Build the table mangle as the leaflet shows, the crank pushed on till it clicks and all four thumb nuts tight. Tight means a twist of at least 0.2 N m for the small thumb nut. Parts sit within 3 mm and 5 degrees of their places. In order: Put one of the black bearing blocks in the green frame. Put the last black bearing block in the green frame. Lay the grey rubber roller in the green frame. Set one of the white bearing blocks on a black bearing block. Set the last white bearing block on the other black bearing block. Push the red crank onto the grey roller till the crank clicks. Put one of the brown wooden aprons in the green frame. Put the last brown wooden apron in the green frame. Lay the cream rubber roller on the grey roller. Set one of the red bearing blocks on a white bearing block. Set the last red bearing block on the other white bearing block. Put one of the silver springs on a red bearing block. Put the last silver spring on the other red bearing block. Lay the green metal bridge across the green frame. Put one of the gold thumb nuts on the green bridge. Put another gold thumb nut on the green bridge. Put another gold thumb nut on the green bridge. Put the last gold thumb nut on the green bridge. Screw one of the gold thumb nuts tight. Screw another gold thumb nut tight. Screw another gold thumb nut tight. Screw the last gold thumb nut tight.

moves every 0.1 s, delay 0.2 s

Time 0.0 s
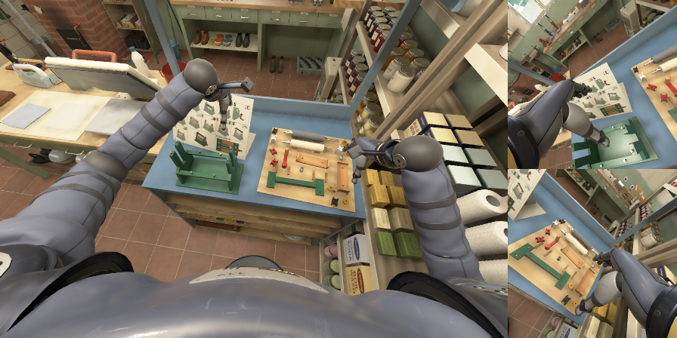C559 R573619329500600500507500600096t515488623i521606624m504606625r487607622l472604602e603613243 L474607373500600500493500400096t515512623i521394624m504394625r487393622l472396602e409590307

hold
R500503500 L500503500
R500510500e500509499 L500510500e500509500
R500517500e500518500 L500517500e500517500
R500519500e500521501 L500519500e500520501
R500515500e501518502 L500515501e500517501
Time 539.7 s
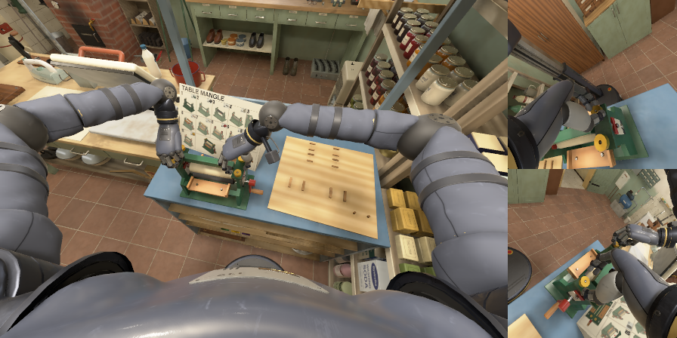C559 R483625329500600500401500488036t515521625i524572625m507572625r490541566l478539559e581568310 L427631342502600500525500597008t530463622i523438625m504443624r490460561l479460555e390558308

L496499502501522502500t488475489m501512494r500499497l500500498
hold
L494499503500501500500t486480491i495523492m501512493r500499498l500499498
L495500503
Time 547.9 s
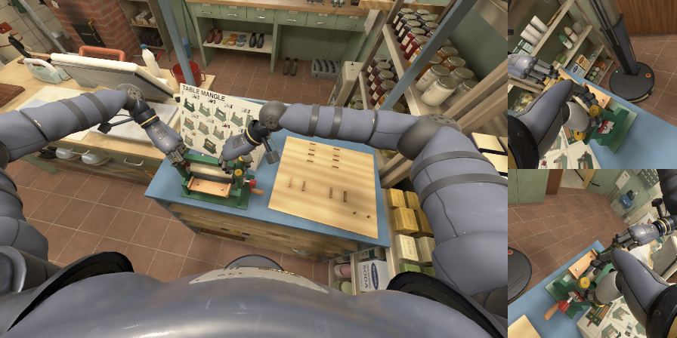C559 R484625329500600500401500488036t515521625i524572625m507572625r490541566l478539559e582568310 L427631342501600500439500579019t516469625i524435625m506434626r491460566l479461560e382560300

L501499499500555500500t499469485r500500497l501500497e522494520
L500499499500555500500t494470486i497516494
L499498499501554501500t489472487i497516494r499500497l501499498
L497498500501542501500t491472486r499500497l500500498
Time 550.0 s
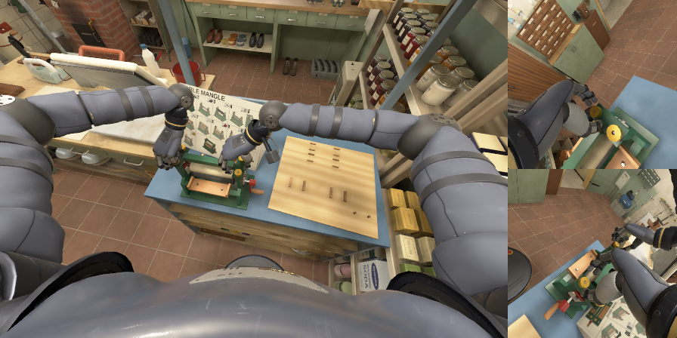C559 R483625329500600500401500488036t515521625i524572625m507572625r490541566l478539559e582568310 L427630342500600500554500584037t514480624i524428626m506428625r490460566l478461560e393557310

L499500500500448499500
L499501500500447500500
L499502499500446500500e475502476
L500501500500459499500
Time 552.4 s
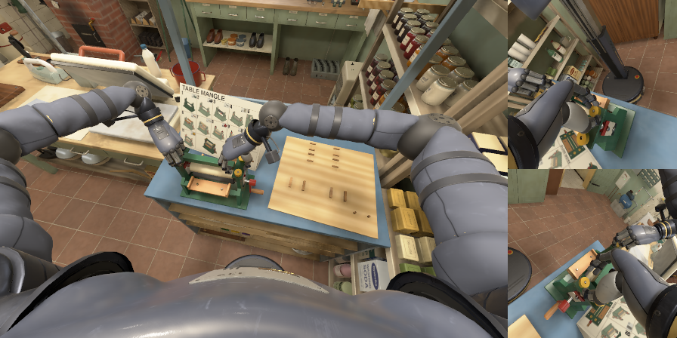C559 R483625329500600500401500488036t515521625i524572625m507572625r490541566l478539559e582568310 L427631342501600500444501583016t515469624i524439625m506437625r490460562l479460556e382560300

L500499501500542501500t499485495m501508497r500500497l500499498
L500499500500543501500t496485495i498513496l500500498
L500499500500543500500t493485495i498511496r500499498l500500498e514495512
L499499500500543500500t490486495r500499498l500499498
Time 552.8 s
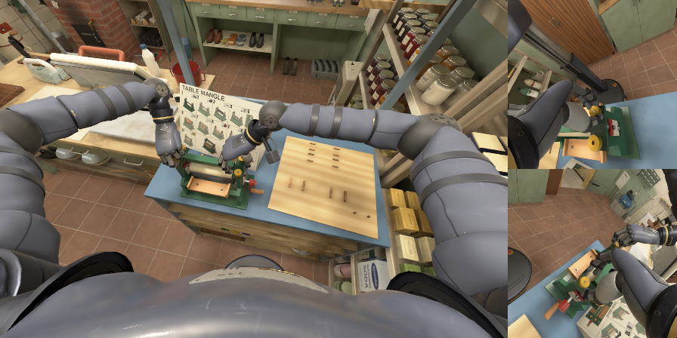C559 R483625329500600500401500488036t515521625i524572625m507572625r490541566l478539559e582568310 L427631342501600500503500600014t523468624i525440626m506438625r490460559l479460554e389559306

L502499501500543500500t489486495i498507497m500508497
L505499500500534501500i499503499r499499499
L506499499500516501500t489488495i500500501m499510496l500499499
L506498497500504500500
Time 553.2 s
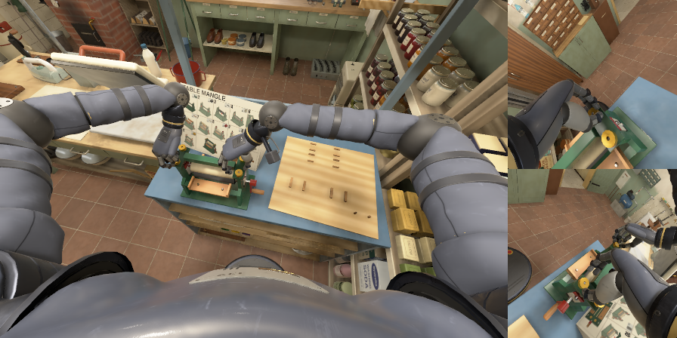C559 R484625328500600500401500488036t515521625i524572625m507572625r490541566l478539559e583568309 L427631342500600500558500581008t522465623i523447623m507437625r490459557l478459552e393557309

Lt488490496i500501500r500498499
hold
L506498497500498499500t494495498m500505498r500499500e501498501
L506497496500493499500t501500500i500499500m501500500r500501501e501498501
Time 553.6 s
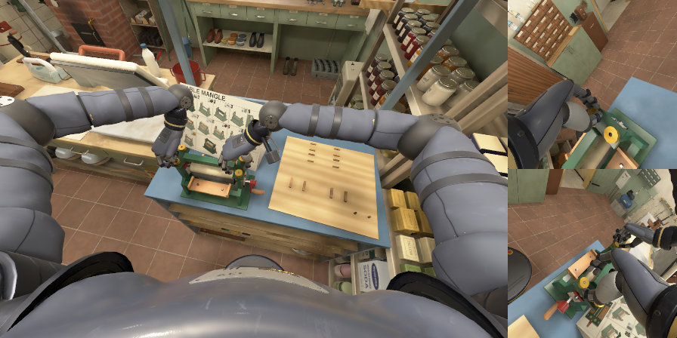C559 R484625328500600500401500488036t515521625i524572625m507572625r490541566l478539559e583568309 L427631342500600500561500579008t521465623i524446624m506437625r490457556l478458551e393557309

L506497496500480500500t501501500i500498500m500499500e498501498
L505498497500463500500t500502500i500497500m500498500e495504496
L503499498500452499500t499503500i500497500m499498499e490506492
L503499498500449499500t497508500i501488500m500493499r500501502l500501502
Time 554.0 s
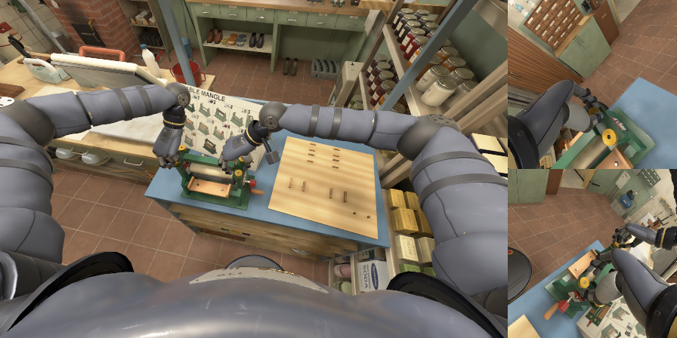C559 R484625329500600500401500488036t515521625i524572625m507572625r490541566l478539559e582568309 L427631342499600501542500591014t523467623i524443625m506435626r490458557l478458551e393557309

L504499498500448499500t496510501i501483501m500492499
L502500499500448499500t495507501i500484500r500501506l501502505e476502477
L500500499500448499500t496504501i499493500m500499500r500501504l500501503
L499501499500448499500i499500500l501503504
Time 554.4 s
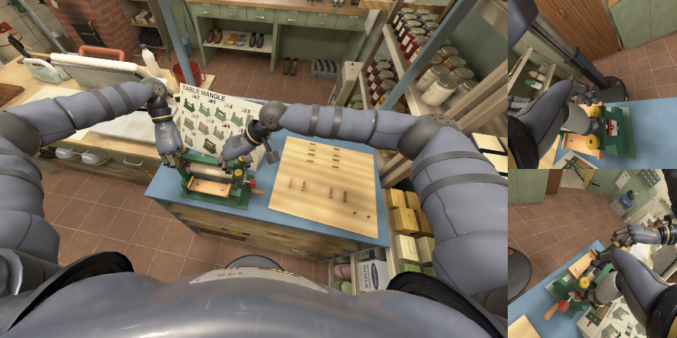C559 R483625329500600500401500488036t515521625i524572625m507572625r490541566l478539559e582568310 L427630342500600500458499591035t518476624i525428625m506426625r490460559l478459553e384559302

L499501499500459499500t498501500m500502500r500500502l501502503
L499501499500480499500r500500502l501501503
L501500500r500500502
Lr500500502e500496501
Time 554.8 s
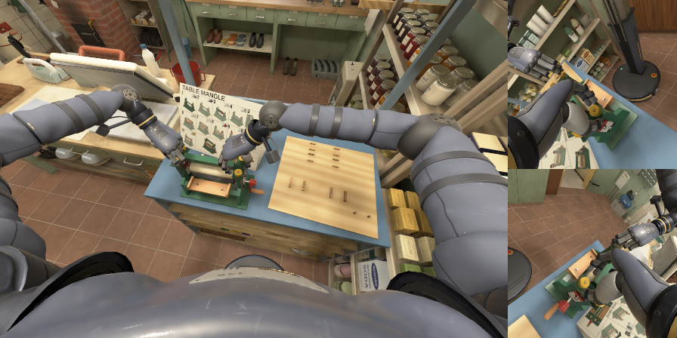C559 R484625329500600500401500488036t515521625i524572625m507572625r490541566l478539559e583568310 L427631342500600500416500555036t515478624i524427625m506427625r490460564l479462558e376560292

Li500501500l500499501
hold
Lr500500501
hold
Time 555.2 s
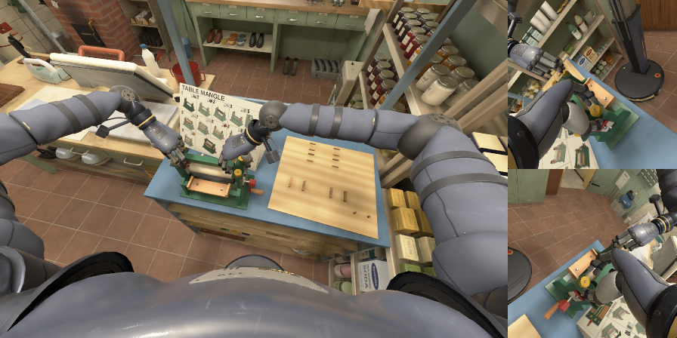C559 R483625329500600500401500488036t515521625i524572625m507572625r490541566l478539559e582568309 L427630342500600501416500554035t515478624i524428625m506428625r490460565l479461559e375559292

Lt500496500i500504500m500504500
hold
Lt500496500i500504500m500504500
Lt500496500i500504500m500504500
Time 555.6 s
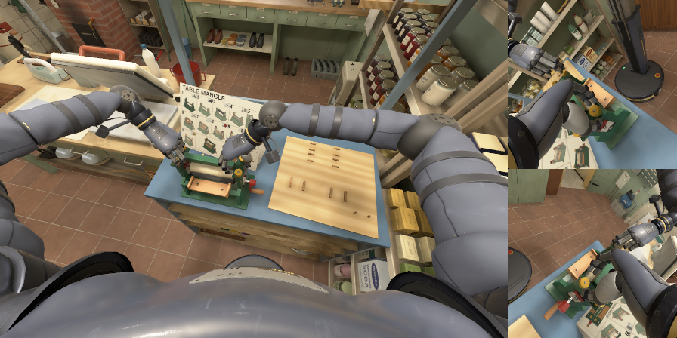C559 R483625329500600500401500488036t515521625i524572625m507572625r490541566l478539559e582568310 L427630342501600501416500554030t515476624i524431625m506430625r490460566l479461559e375559292

Lt500496500i500504500m500504500
Lt500496500i500504500m500504500
Lt500496500i499500500m500504500
Lt500496500m500499500
